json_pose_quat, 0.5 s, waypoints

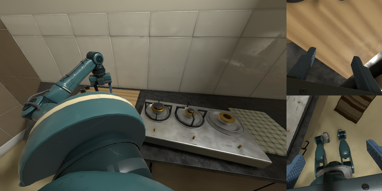R 403 -107 479, 0 0 -100, 0 -100 0, 110. L 115 633 167, 1 -1 -100, 98 -18 1, 64. Base. Head 60 34. Camera 73 77 492, 41 72 -56, 87 -50 0
{"right": {"position": [0.403, -0.107, 0.479], "rotation": [0.000, -1.000, 0.001, 0.000], "gripper": 0.110}, "left": {"position": [0.115, 0.633, 0.167], "rotation": [0.006, 0.767, 0.641, 0.000], "gripper": 0.064}, "base": [0.000, 0.000, 0.000], "head": [1.051, 0.599]}

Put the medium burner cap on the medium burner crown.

{"left": {"position": [-0.056, 0.708, 0.130], "rotation": [0.005, 0.690, 0.724, -0.001]}}
